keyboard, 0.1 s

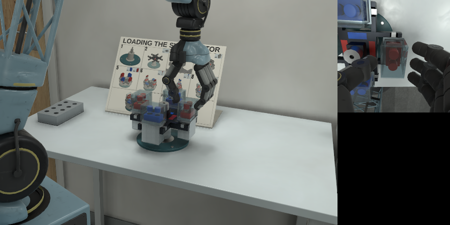R 72 357 1062, 3 100 -1, 92 -3 -39, 56, tips 0 -40 176, 30 39 178, 0 39 178, -30 39 178. Base. Camera 514, 1 36 93, 100 -3 0

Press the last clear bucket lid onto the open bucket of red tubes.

> d1 r7
